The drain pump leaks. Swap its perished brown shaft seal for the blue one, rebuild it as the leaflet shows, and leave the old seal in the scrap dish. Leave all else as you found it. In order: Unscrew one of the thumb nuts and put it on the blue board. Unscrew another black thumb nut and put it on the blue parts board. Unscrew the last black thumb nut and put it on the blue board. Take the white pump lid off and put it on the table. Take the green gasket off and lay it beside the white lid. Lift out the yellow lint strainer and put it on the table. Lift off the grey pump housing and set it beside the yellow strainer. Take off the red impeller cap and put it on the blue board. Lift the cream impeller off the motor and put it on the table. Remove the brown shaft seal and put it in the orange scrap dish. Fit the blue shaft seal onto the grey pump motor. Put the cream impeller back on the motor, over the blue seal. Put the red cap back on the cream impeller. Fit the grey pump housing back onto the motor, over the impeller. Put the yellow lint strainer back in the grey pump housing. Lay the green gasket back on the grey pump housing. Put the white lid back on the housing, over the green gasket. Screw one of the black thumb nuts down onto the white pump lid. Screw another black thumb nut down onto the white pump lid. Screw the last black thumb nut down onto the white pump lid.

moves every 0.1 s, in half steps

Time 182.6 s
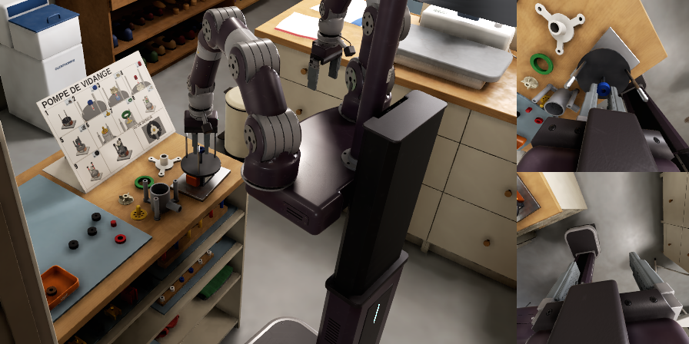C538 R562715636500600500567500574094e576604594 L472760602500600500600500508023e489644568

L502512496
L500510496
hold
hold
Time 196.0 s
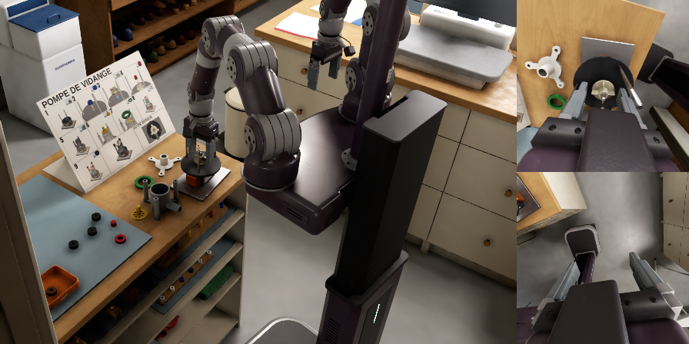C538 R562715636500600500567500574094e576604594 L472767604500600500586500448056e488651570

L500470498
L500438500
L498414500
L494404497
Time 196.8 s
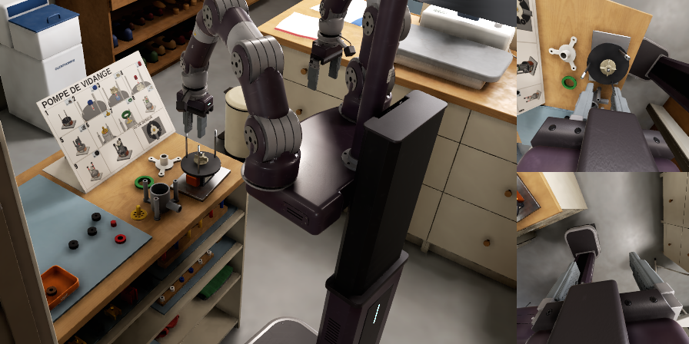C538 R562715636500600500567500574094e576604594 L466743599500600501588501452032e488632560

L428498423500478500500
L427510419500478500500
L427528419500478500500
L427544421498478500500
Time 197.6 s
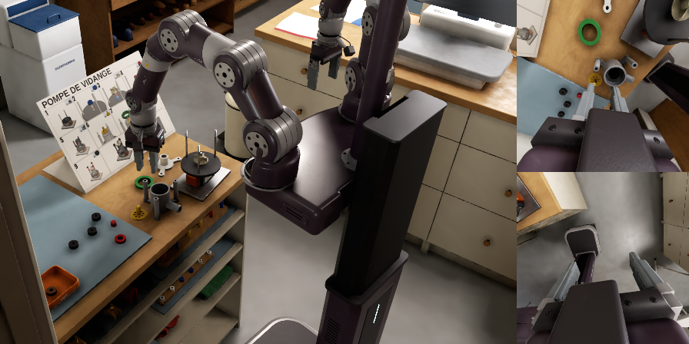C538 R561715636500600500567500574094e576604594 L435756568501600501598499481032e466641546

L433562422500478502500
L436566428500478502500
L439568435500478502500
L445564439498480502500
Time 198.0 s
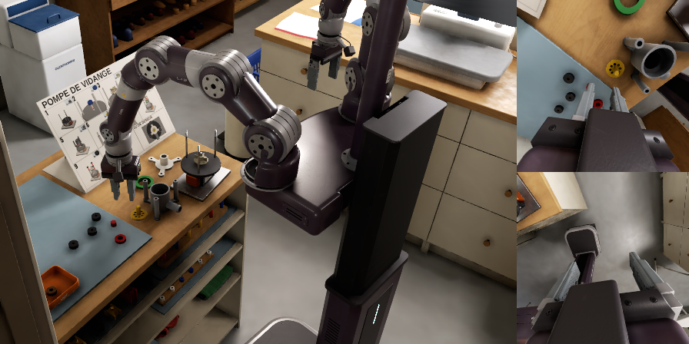C538 R561715635500600500567500574094e576604594 L421770553501600501600499497032e454654537

L459554455498486502500
L475542473500492504500
L489526487500496504500
L499514494500498502500
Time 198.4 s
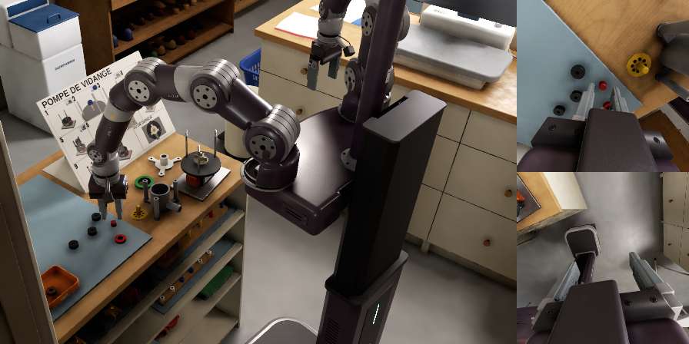C538 R561715635500600500567500574094e576604594 L415780547501600500600499505032e449663534

hold
hold
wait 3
L502498500
hold
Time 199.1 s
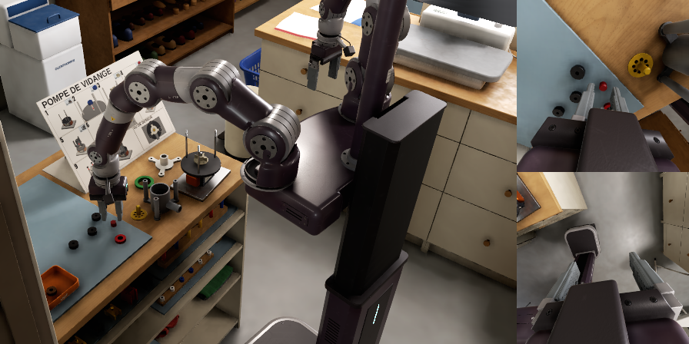C538 R561715636500600500567500574094e576604594 L415781547500600500600500505032e449664534

hold
L502498500
hold
L502502500
L504516498
L506528499
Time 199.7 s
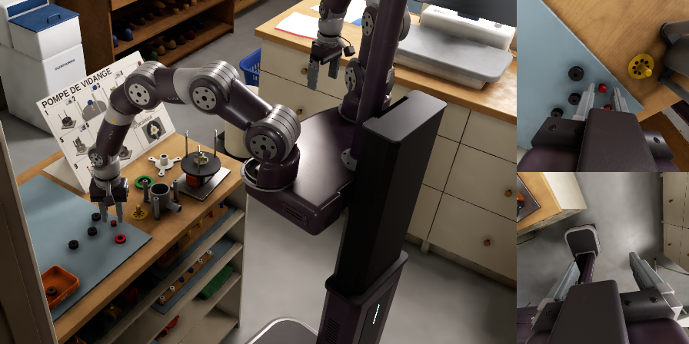C538 R561715636500600500567500574094e576604594 L415783547500600500600500505032e449665534

L504528498
L500520500
L500510500
hold
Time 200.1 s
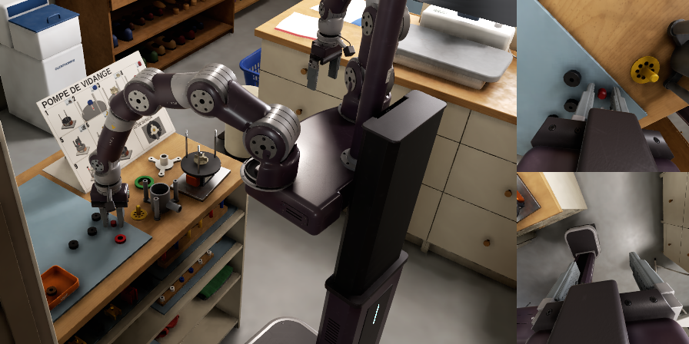C538 R561715636500600500567500574094e576604594 L415787547500600500600500505032e449670534

hold
L502498498500500500468
hold
hold
hold
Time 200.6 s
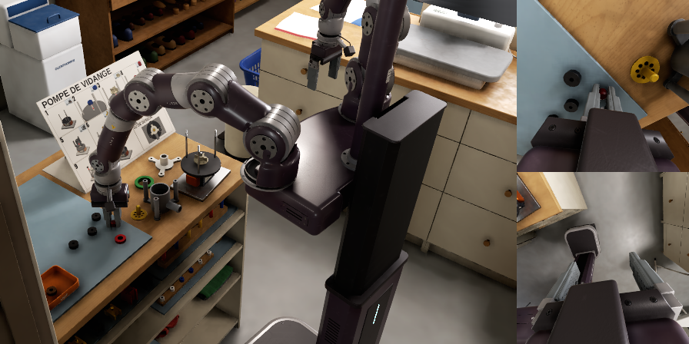C538 R561715636500600500567500574094e576604594 L415787547500600500600500505015e449670534

hold
hold
L509474505
L520448516
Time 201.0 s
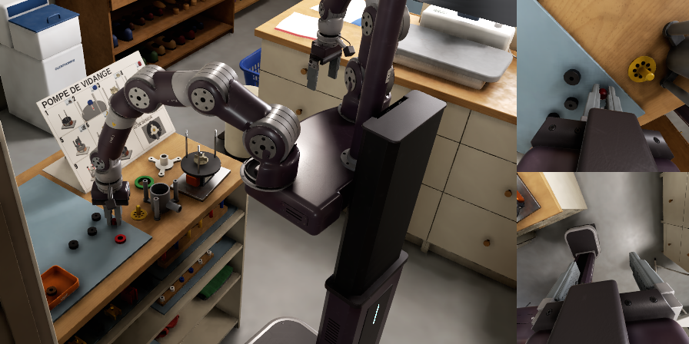C538 R561715636500600500567500574094e576604594 L416785547500600500600500505015e449668534

L538436535
L556438553
L563438562500498500500
L563436562
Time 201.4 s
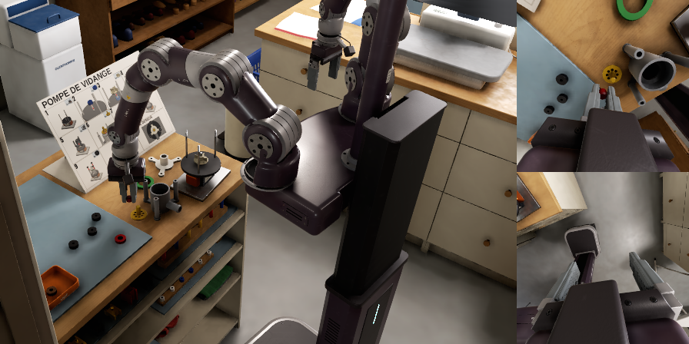C538 R561715636500600500567500574094e576604594 L427771559499600500600501506015e456654541

L566434560
L570434560
L571440565
L571444569
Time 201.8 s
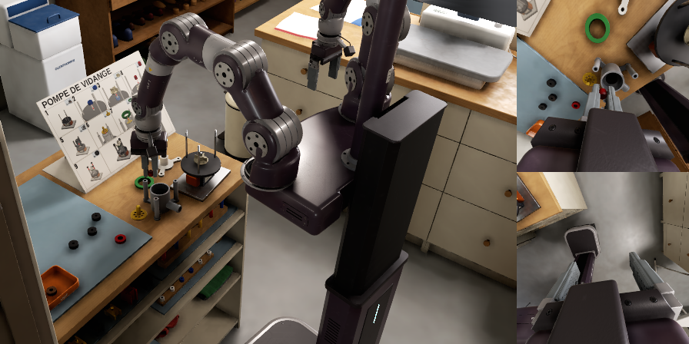C538 R561715636500600500567500574094e576604594 L441758572499600500600501506015e468642548

L571446567
L569448564
L569450562500498498500
L569454562
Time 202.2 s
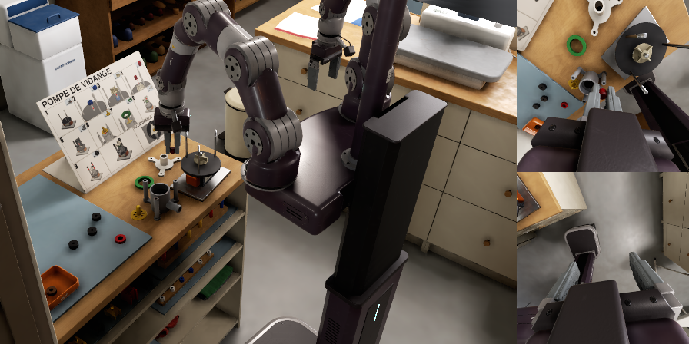C538 R561715636500600500567500574094e576604594 L453748585499600500600501507015e480634554

L571466567
L571482569
L559512561
L547540548
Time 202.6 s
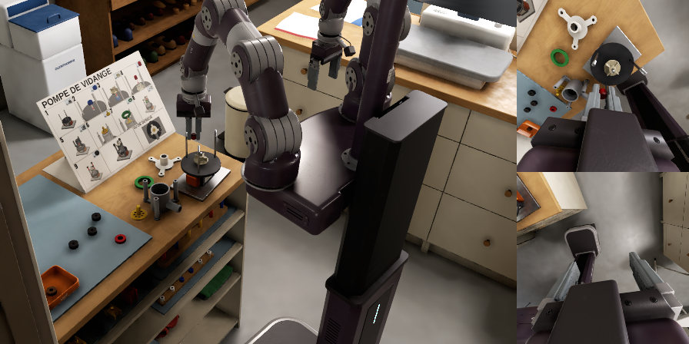C538 R562715636500600500567500574094e576604594 L468747600499600499600501507015e489633561

L531562530502498498500
L518568516
L511552505
L506530501
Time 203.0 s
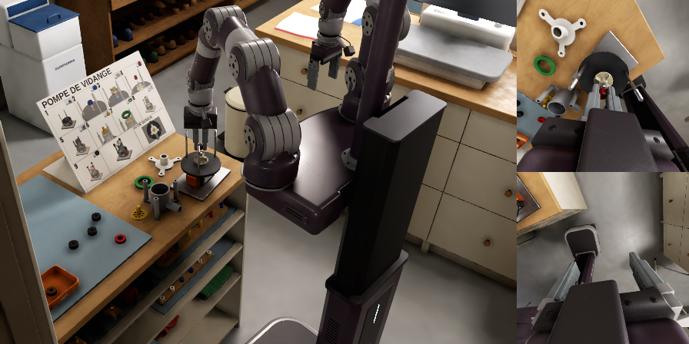C538 R561715636500600500567500574094e576604594 L472758603500600500600500508015e489643568

L502512498
hold
hold
hold
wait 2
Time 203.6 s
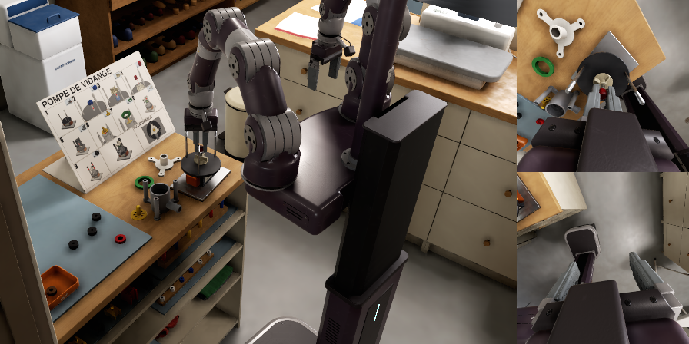C538 R562715636500600500567500574094e576604594 L472760603500600500600500508015e489644568

hold
L498498496
hold
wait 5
L502502498
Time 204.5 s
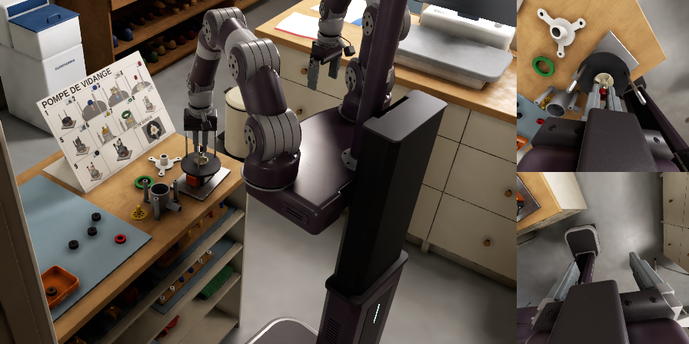C538 R562715636500600500567500574094e576604594 L472760603500600500600500508015e489644568

L502504498
L502506500
L502506500
L502508498
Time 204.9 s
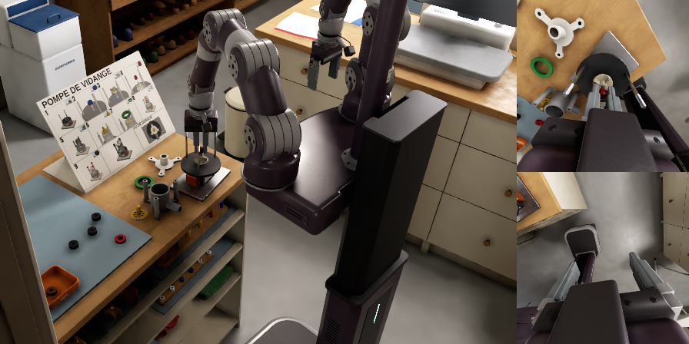C538 R562715636500600500567500574094e576604594 L472761604500600500600500508015e489646569

L500510498
L500508498
L500506498
hold
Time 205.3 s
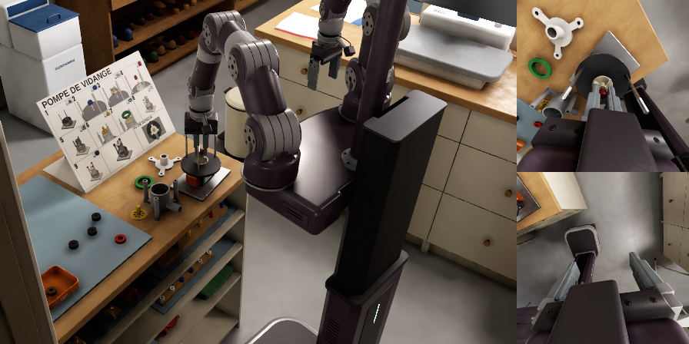C538 R562715636500600500567500574094e576604594 L472763604500600500600500508015e489647569

hold
hold
L500504498
L500508498
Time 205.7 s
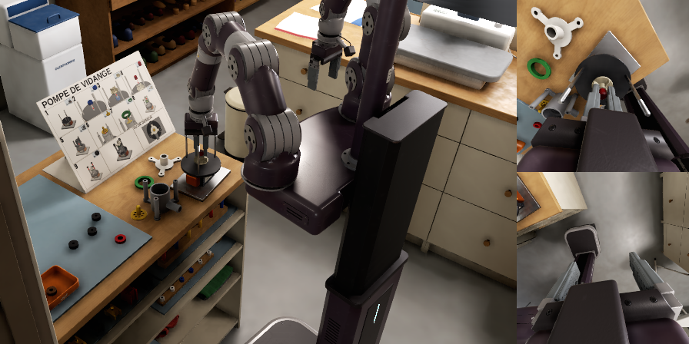C538 R562715636500600500567500574094e576604594 L472764604500600500600500508015e489648569

L502512498
L502512496
L502514496
L502514498
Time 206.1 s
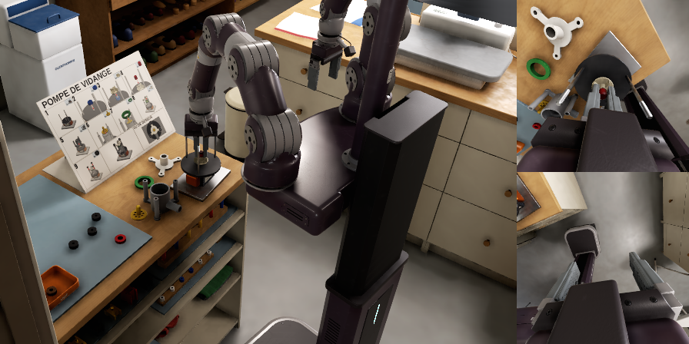C538 R562715635500600500567500574094e576604594 L472765604499600500600501508015e489649570

L502516498
L504514498
L504508498
L504502498
L504498498
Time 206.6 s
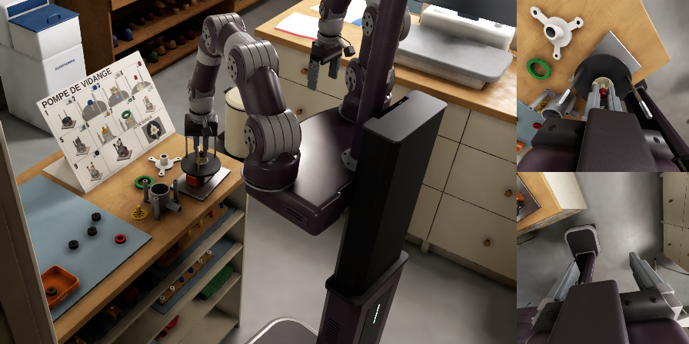C538 R561715636500600500567500574094e576604594 L472765604499600500600501508015e489648570

L504498500500502498517
hold
L502496498500500500500
hold
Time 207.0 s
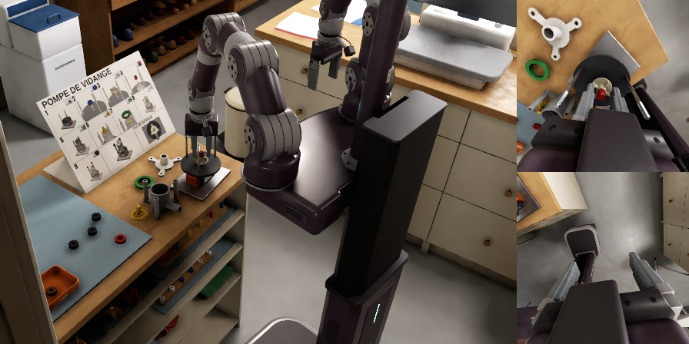C538 R562715636500600500567500574094e576604594 L473764604500600500600500507032e489648570

hold
hold
L500474498
L500444498
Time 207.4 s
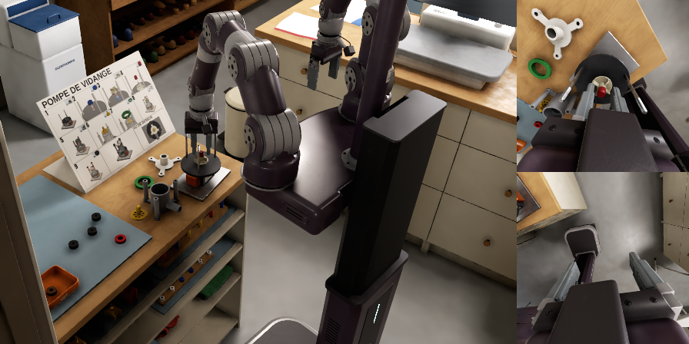C538 R561715636500600500567500574094e576604594 L472761604500600500600500507032e489647569

L500418500
L498408500
L491422487
L480446467498500500540
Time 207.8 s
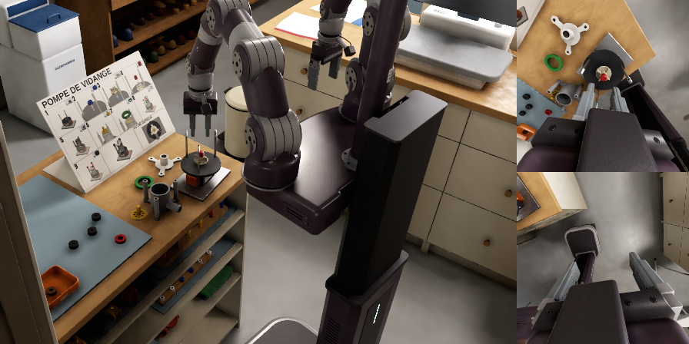C538 R562715636500600500567500574094e576604594 L471744603500600500600500507032e491634563

L458470441498500500540
L441488419500502500540
L434506410500502500513
L436522412
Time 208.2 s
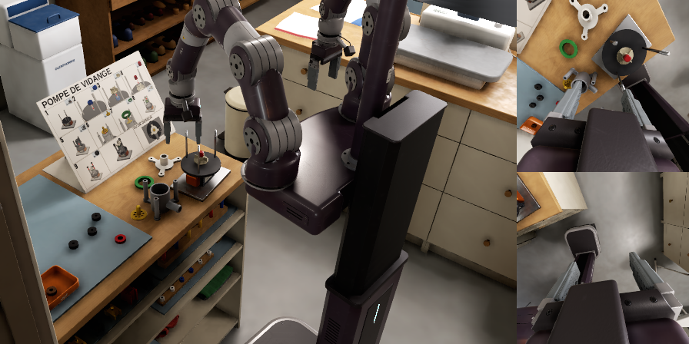C538 R561715636500600500567500574094e576604594 L459743587500600501600500506075e485629554

L443546421498502500500
L449566432
L456580445
L463584453
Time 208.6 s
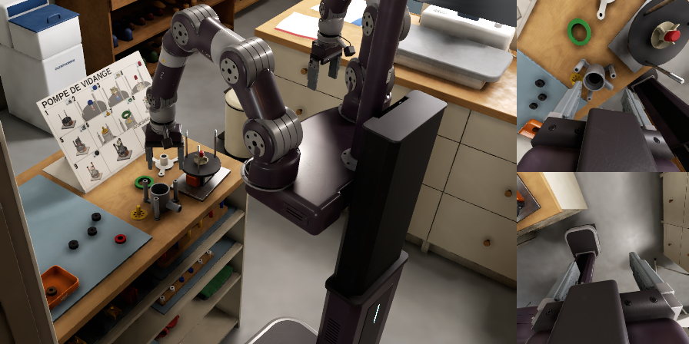C538 R561715636500600500567500574094e576604594 L449758574501600500600499506075e474637551

L474570465
L487548476
L495528487
L498514496
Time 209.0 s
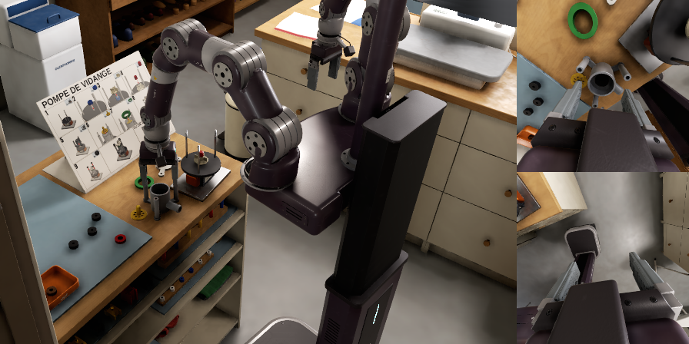C538 R561715636500600500567500574094e576604594 L446767570500600500600500505075e468646551

hold
hold
hold
L498514498500502500500
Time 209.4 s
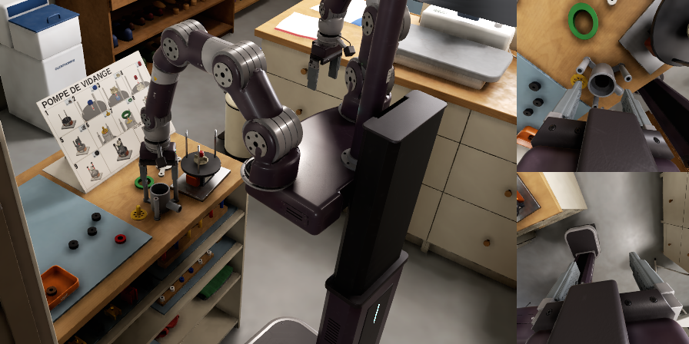C538 R561715636500600500567500574094e576604594 L445768570500600500600500505075e468647551

L498528498500504500500
L498540500
L500546500
L500536500
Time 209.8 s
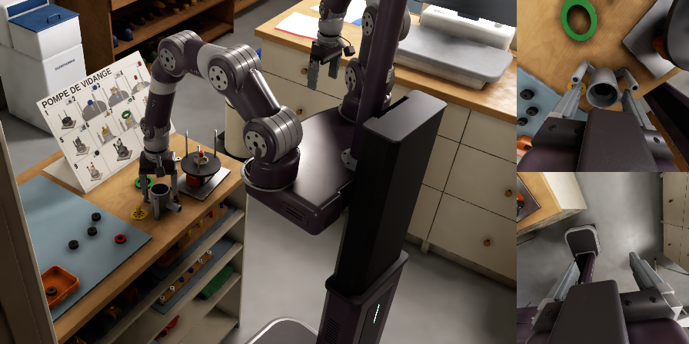C538 R561715636500600500567500574094e576604594 L445775570501600499600499504075e466654552

L500520500
L502506498
hold
hold
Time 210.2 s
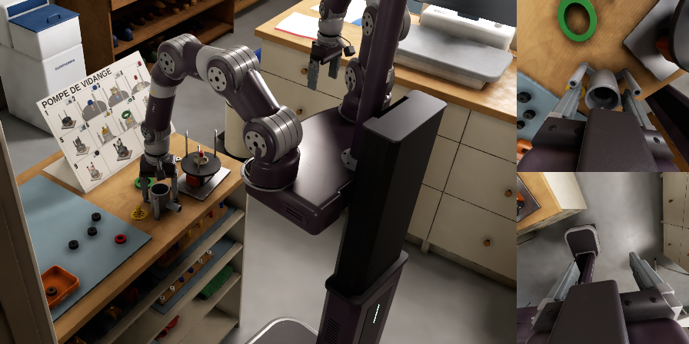C538 R562715636500600500567500574094e576604594 L445778570500600500600500504075e465656553

L500498498502500500460
L500498498500500500460
L500498498500500500460
L502498500500500500490
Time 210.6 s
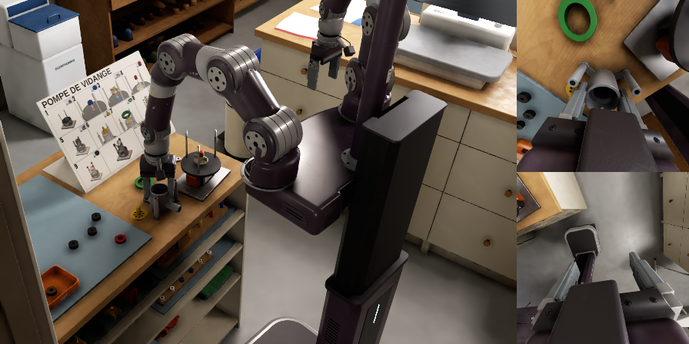C538 R561715636500600500567500574094e576604594 L445778570500600500600500504056e465656553

L502498498500500500490
L502498498500500500490
hold
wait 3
L500470502
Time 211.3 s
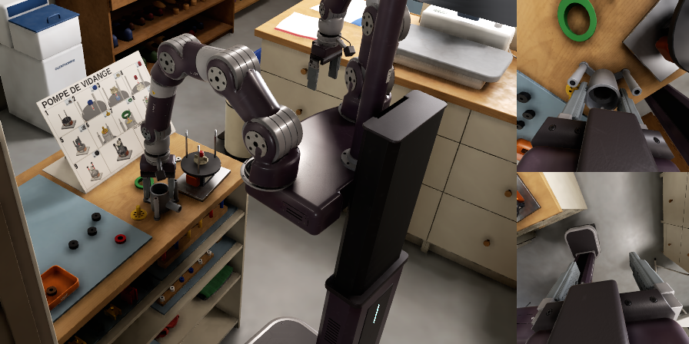C538 R561715636500600500567500574094e576604594 L445778570500600500600500504056e465656553

L500438504
L504412504
L509396505
L517388514
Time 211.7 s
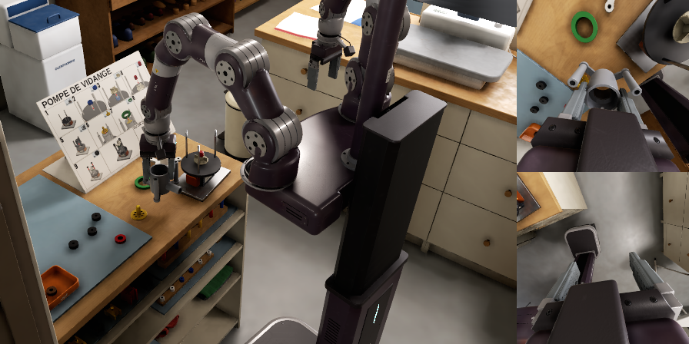C538 R561715636500600500567500574094e576604594 L446759572500600500600500504056e470642550

L519390524
L523394529
L528398533500498500500
L543414547
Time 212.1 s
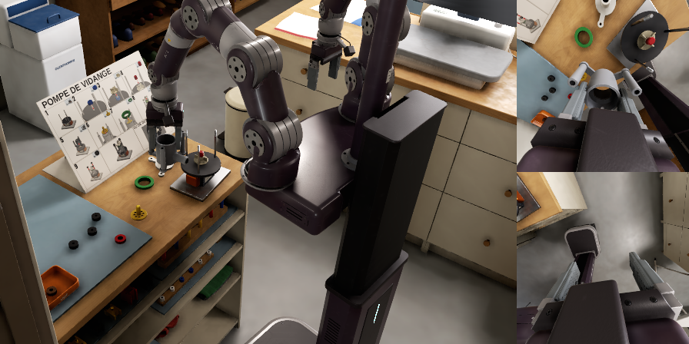C538 R561715636500600500567500574094e576604594 L450739578499600500600501505056e480627547

L559434563
L569456578500500498500
L573478587
L567496582
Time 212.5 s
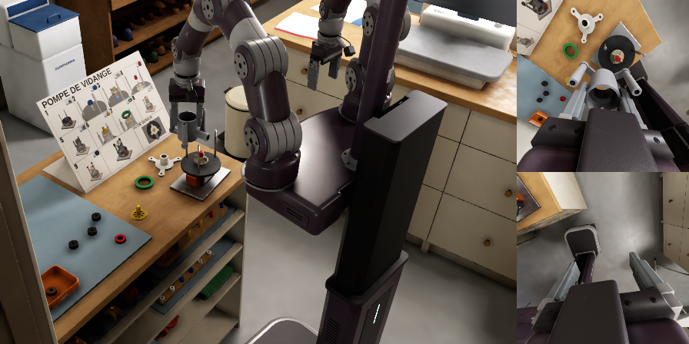C538 R562715636500600500567500574094e576604594 L465730595499600499600501505056e490623552

L558508569
L539514543
L520516516
L508510503
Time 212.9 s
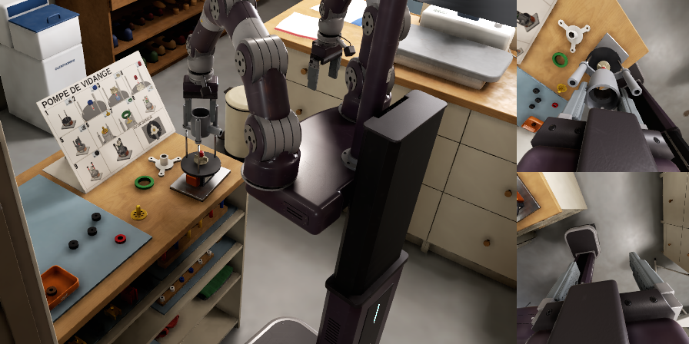C538 R562715636500600500567500574094e576604594 L472733604500600500600500505056e494626559

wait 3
L500498498
hold
hold
L501500494500498500500
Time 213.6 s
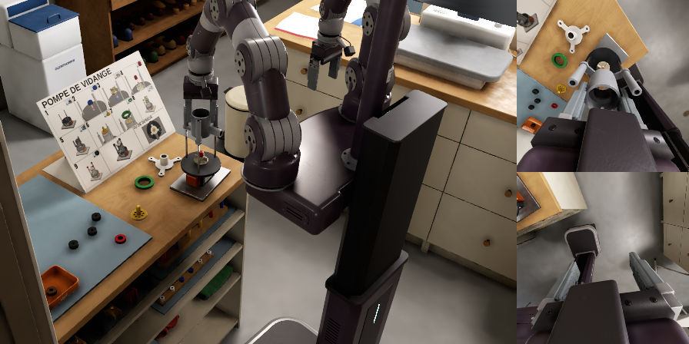C538 R562715636500600500567500574094e576604594 L472733604500600500600500505056e494627559

L501502492
L501504494
L500506498
L502508498
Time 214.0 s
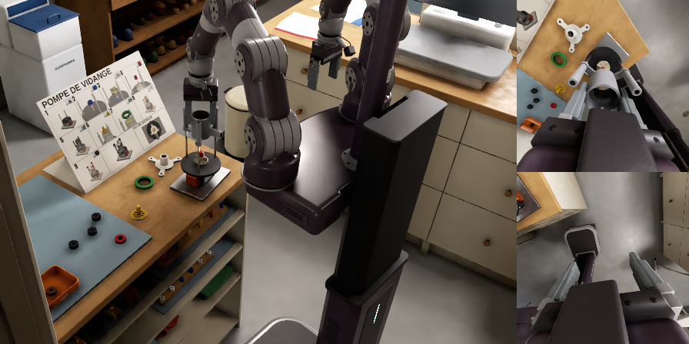C538 R562715636500600500567500574094e576604594 L472735603500600500600500506056e493627559

L502508498
L500506496
L500504496
hold
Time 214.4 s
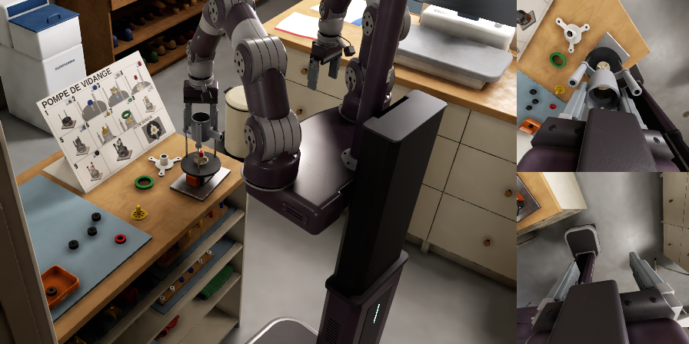C538 R562715636500600500567500574094e576604594 L472736603500600500600500506056e493628560

hold
hold
L500520498
L498546496
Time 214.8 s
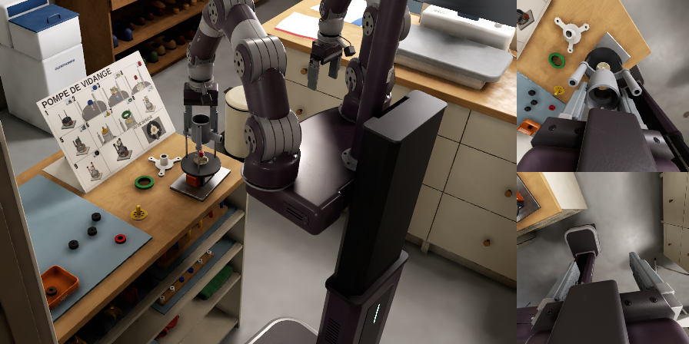C538 R562715636500600500567500574094e576604594 L472740603500600500600500506056e493630561

L498568498
L498578502
L500578500
L500568498
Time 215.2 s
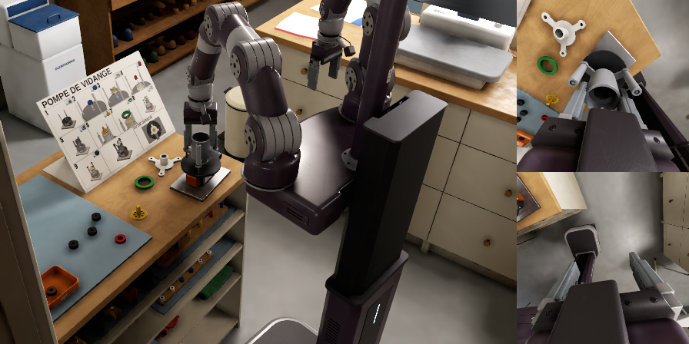C538 R562715636500600500567500574094e576604594 L472754603500600500600500506056e490641566

L500546496
L500526496500500500519
hold
L503502494
